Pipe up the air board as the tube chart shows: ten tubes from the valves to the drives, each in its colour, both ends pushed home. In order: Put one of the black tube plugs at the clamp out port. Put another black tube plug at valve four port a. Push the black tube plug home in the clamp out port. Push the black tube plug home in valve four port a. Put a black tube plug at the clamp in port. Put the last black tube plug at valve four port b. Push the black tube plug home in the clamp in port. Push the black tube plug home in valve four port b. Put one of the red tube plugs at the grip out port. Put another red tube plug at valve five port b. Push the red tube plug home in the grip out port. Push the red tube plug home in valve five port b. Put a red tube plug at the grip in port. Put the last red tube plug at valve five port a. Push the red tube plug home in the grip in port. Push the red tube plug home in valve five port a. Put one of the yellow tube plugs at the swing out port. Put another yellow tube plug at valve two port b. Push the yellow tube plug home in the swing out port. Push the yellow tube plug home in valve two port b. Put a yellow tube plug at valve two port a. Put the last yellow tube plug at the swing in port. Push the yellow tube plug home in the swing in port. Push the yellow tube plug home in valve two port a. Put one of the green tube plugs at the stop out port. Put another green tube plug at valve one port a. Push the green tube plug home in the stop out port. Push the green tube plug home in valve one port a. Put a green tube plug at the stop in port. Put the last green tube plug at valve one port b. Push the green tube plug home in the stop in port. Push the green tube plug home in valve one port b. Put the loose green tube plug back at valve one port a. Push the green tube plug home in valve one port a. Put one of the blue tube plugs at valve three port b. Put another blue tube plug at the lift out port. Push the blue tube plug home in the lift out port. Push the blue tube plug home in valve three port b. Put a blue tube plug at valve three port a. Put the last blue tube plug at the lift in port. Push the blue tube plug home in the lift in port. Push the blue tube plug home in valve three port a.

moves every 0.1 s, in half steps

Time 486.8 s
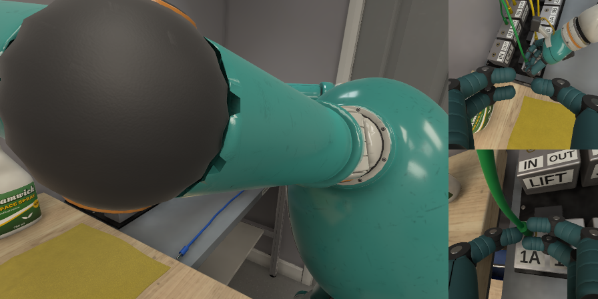C518 R429582398426566511539530587001t500491629i512512631m488506630e513519448 L433536369496570571594527479016t500517630i512484631m488484631e492500280

R498514501t500515489i500478482m500502503
R498512501t500516488i500477481
hold
R500510500499500498500
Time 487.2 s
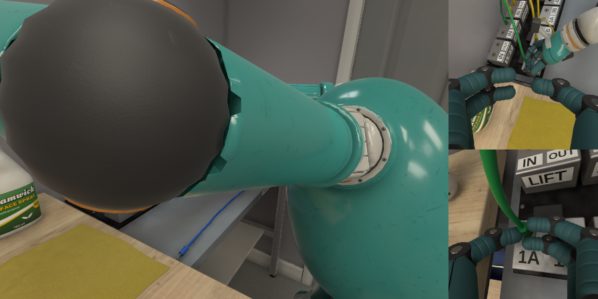C518 R429583398425566511539530587001t500491629i512512631m488506629e513519448 L433536369496570571594527479016t500517630i512484631m488484631e492500280

hold
hold
R500506500t500508495i500487492m500501502
R498504501t500501500i500499500m500499500
R498504501501498498500t500498500i500501500m500502500
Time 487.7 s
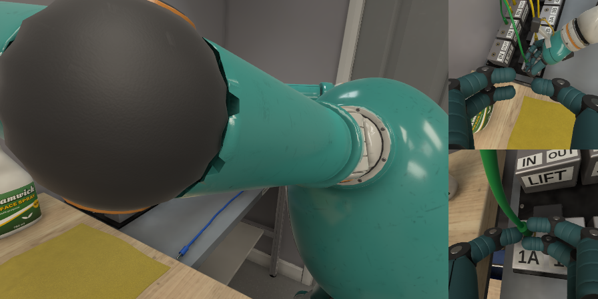C518 R429583398426567511539530587001t500490630i512512631m488505629e513519448 L433536369496570571594526479016t500517630i512484631m488484631e492500280

R500502500505494496500t500497500i500503500m500504500
R501498502517484493500t500496500i500504500m500505500
R499494504528474490500t500493500i500506500m500510501
R499490502538464487500m500509501
